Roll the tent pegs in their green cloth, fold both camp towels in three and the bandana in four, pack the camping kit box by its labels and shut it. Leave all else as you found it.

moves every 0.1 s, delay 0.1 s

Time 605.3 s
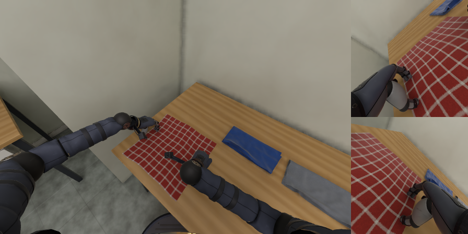C550 R522665315501600503553497584056t514511624i523582625m506583625r490540566l478539560e578630253 L465665359502600502431503428056t515489624i524418625m507418625r490460566l479461559e394598285 E500550

hold
Rt501505500i500495500m500495500 Lt500494500i500505500m500505500
hold
Ri500495500m500495500 Li500505500m500505500
Rt501505500i500496500m500495500 Lt501495500i500505500m500504500
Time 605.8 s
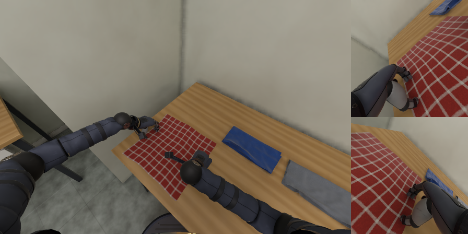C550 R522665315501600502553498585051t514512624i523577625m506578625r490540566l478539560e578630253 L465665359502600502431503428048t514486624i524422625m507422625r490460566l479461559e394598285 E500550

hold
Rt501501500i500501500m501500500 Lt500496500i500502500
Rt501506500i500498500m500498499r500500499l501500499 Lt500499500i500501500
Rt501511499i500496500m500496499r500500497l501500498 Lt501494500i500503500m500503500r500500499l500500499
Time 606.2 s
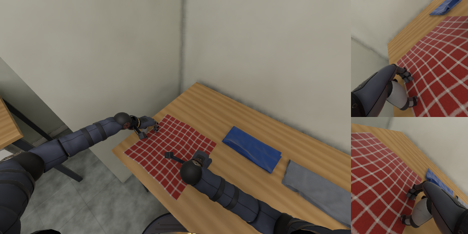C550 R522665315501600502553498585047t514513624i523575625m506575625r490540566l479539559e578630253 L465665359502600502431503428043t515484624i524426625m507426625r490460566l479461559e394598285 E500550

Rt501515498i500493499m500494498l501500497 Lt501489499i500505499m500505499r500500497l500500497
Rt501514498i500494499m500494499r500500497 Lt501486498i499507499m499507498l501500497
Rt500499501i500503500m500503501r500500502l500500502 Lt500500501i500497500m500498500r500500502l500500501
Ri500505501r500500502l500500502 Lr500500502l500500502
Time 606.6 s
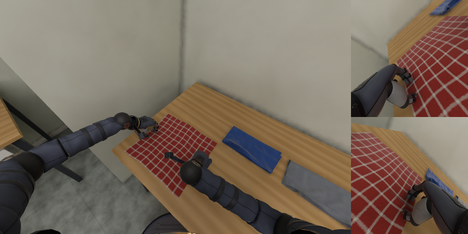C550 R522665315501600502553497585029t515526623i523569624m506569624r490540563l479539557e578630252 L465665359502600502431503428027t515474623i523432625m506431624r490460564l479461557e394598285 E500550

Rt500492502r500500502 Lt500508502r500500502
Rt500492502r500500501l500500501 Lt500507501r500500501l500500501
Rt500492501 Lt500507500
Rt500492501 Lt500507500
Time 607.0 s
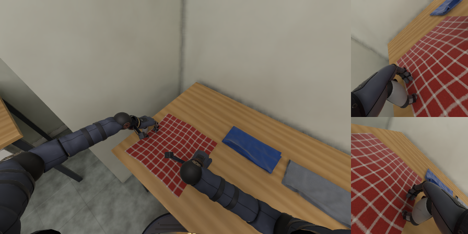C550 R522665315501600503554497584036t515522624i523573625m506574625r490540566l479539559e578630253 L465665359502600502431503428037t515479624i524426625m507427625r490460566l478461559e394598285 E500550

Rt500492501
Rt500503501i500495500m500495500 Lt500496500i500504500m500504500
R500503499t500504500
Rt500505500i500495500m500495500 Lt500495500i500504500m500504500
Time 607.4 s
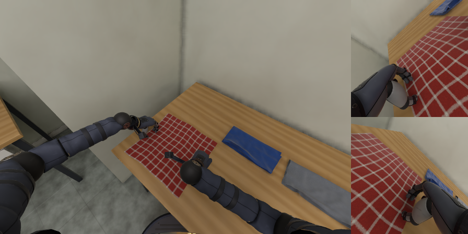C550 R522664315501600502553497584033t515522625i523570625m506570625r490540566l479539560e578630253 L465665359502600502431503428035t515480624i524429625m507430625r490460566l478461560e394598285 E500550

Rt500506500i500496500m500496500 Lt500495500i500504500m500504500
Rt500504499i500498499m500499499 Lt500495500i500504500m500504500
Rt501510498i500496499m500497499r500500498l500500498 Lt500495500
Rt501514497i499494499m500494499r500500497l501500497 Lt500498500i500499500m500499500
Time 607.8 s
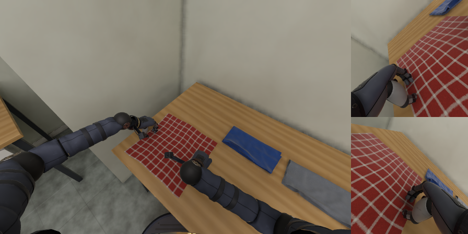C550 R522665315501600502553497585024t515528624i523566625m506567624r490540565l479539559e578630253 L465665359502600502431503428027t515476625i524434625m506434625r490460566l478461560e394598285 E500550

Rt501512497m500494499r500500497 Lt501495499i500502500m500502500r500500499
Ri500496499m500496499r500500497l501501497 Lt501490498i499504499m500504499r500500497l501500498
Rt499490502i501504501m500504501r500500502l500500502 Lt501486496i499507498m500506498
Rt499489503i501506502r500500502l500500502 Lm500505498r500500497l501499497
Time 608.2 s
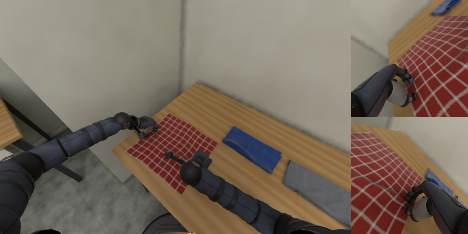C550 R522665315502600503553497584009t516537622i523561624m506562624r490540563l479539556e578630252 L465665359502600502431503428014t515467623i523438624m506438624r490460564l479461558e394598284 E500550

Ri501507502 Lt501493498i500503499r500500497l501500497
Rt500493502m500501501r500500502l500500502 Lt499508503i501495502m500495502r500500502l500500502
Rt500493502i501503501 Lr500500502
Rt500493502
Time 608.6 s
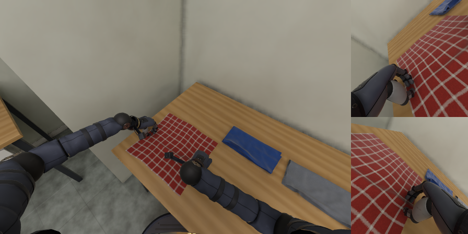C550 R522665315502600503553497584021t515531624i524567626m506566625r490540566l479539559e578630252 L465665359502600502431503428016t515467623i523436625m507436625r490460564l479461558e394598284 E500550

Rt500493502i500499500 Lt500506502r500500502
Ri499498499 Lt500506501l500500501
Rt500493501i499498499
Lt500505501
Rt500503501i500495500m500495500 Lt500497501i500505500m500505500
Rt500504500
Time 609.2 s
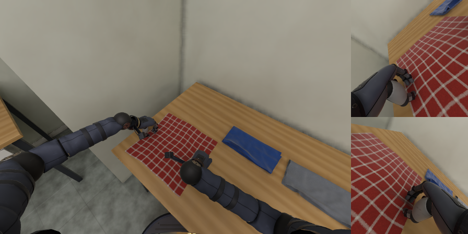C550 R522665315501600503553497584022t515529624i524566625m506565625r490540566l479539560e578630253 L465665359502600502431503428021t515471624i524435625m507435625r490460566l479461560e394598285 E500550

Rt500505500i500495500m500495500 Lt500495500i500505500m500505500
Rt500504499m500498499 Lt500496499m500501500
Rt501508498i500496499m500497499r500500498l500500498 Lt501491498i499504499m500503499r500499498l500500498
Rt500501500i500499500m500499500r499500500l500500499 Lt501487496i499506498m499505498r500500497
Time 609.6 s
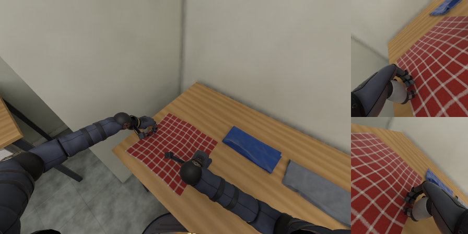C550 R522665315501600502553497585011t515534624i524560625m506560625r490540566l479539560e578630253 L465665359502600502431503428011t515466624i524441626m507440625r490460566l479461560e394598285 E500550

Rt501504499i500497499m500497499r500500499 Lt501488496i499506498m499506498r500500497l501500497
Rt501508497i499496498m500495498r500500497l500501498 Lt499505502i501498501m500499501r500500502l500500501
Rt501510497i499495498m500495498l501500497 Lt499509503i501495502r500500502
Rr500500497l501501497 Ll500500502
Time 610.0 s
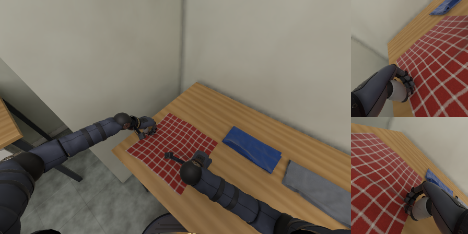C550 R522665315502600502553497585000t516541622i523556624m506556624r490540563l478540557e578630252 L465665359502600502431503428001t515459623i523444625m506443624r490460564l479461558e394598284 E500550

Rr500500497l501501498 Lt500505501i501496501r500500501
Rl500500498 Lt500505501
Rt500503499i500498500r500500497l500500498 Lt500505501
Rt500505498i500497499m500497499l500500498 Lt500498501i500505500m500505500
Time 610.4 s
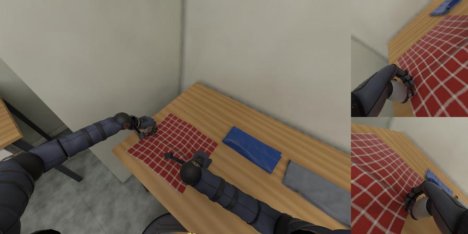C550 R522665315502600503553497585000t516541622i523556624m506556624r490540560l479540554e578630252 L465665359502600502431503428007t515463624i524441626m506441625r490460566l479461559e394598285 E500550

Rt500506498i499496499r500501497l500501498
Rm499496499l500501498 Lt500496500i500506500m500505500
Lt500495500i500506500m500505500
Rr499501499l500501499 Lt500494500i500506499m500505500
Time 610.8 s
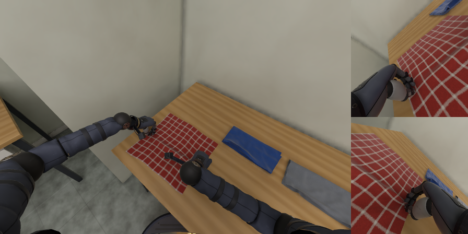C550 R522665315502600503553497585000t515541622i523555624m506555624r490541557l478541552e578630252 L465665359502600502431503428000t515461625i524448626m506448625r490460566l479461559e394598285 E500550

Rt501507498 Lt500494500i499506499m500505500
Rr500502499 Lt500493499m500504500
R500499501i500496499 L500501501t500493497m500503498
R501493501 L501495501t501487496i498505498m499505497r500500498l500500498
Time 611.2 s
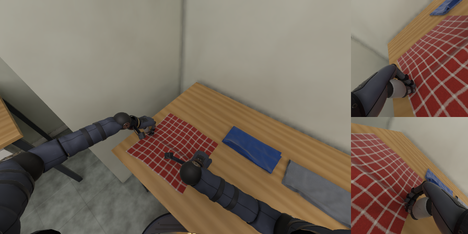C550 R522665315502600503553497585000t515541623i523555624m506555624r490542556l478542551e578630253 L465664359502600502431503428000t515459626i524452625m506451626r490460566l479461559e394598285 E500550

R501487501 L501489502t501483494i498507497m499507496r500500497
R501485501t501508497m500496498 L501484502l501500497
R500485501 L501483501r500500497
R500484501 L501484501r500500497l501499498
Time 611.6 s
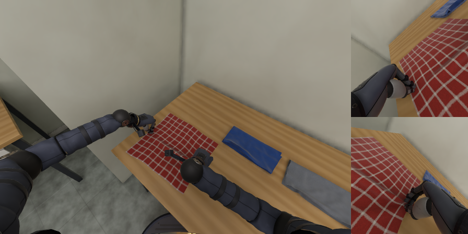C550 R523659315502600503553497585000t516541623i524555625m506555624r490543556l478542551e577630254 L465659359502600502431503428000t515458625i524454624m506452625r491460562l479461556e393596285 E500550

R501487501 L501487500t500498499i500496501m500498500l500499498
R501493500 L500493500r499499500l499500500
L500498500r499500503l500501502
Lr500500504l500501503
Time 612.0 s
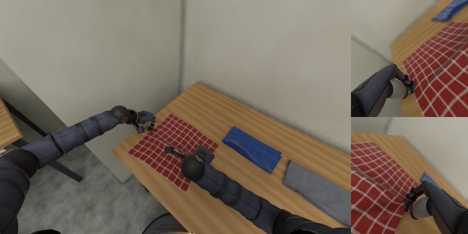C550 R523655315502600502553497585000t516541623i524555625m506555624r490543556l478542551e577630255 L465655359502600502431503428000t514460625i524452625m506450625r490460562l478461556e392595285 E500550

Lt501494498i500499500m500501499r500500503
hold
Lt501493498m500502499
Lt501492498i499500500r500500499
Ll501499499
Lr500500498
Li500501499
Lt501494498i500501499
hold
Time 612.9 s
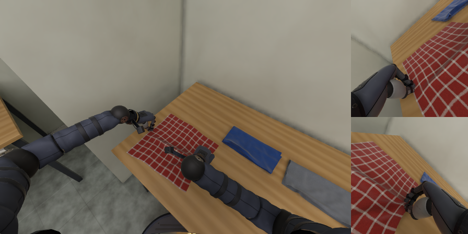C550 R523655315502600502553497585000t516541623i524555625m506555624r490543556l478542551e577630255 L465655359502600502431503428000t514459625i523452625m506450625r490460563l479460557e392595285 E500550

Lr500500501
Lt501492498
Lr500499500
Lr500500499
Lt501494498i500499500
Lt501495498m500501499r500500501
Ll500501501
Lt501492497i500500499m500502499
Lt502490497i500501499m499503499r500500499l500500499
Lt502490497r500500498
Lr500500497l500499498
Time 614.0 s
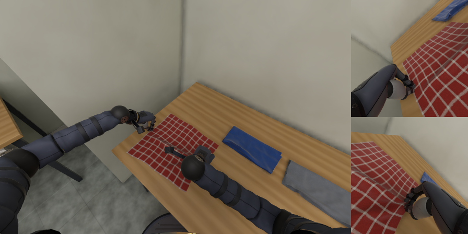C550 R523655315502600502553497585000t516541623i524555625m506555624r490543556l478542551e577630255 L465655359502600502431503428000t514459625i523452625m506450625r490459563l479461557e392595285 E500550

Lt502491498r500499498
hold
Lt502493498i500500499m500502499
Lt501495498i500499500m501501499r500500501l501500501
Lr500501502l501501502
Lt501493498r500501503
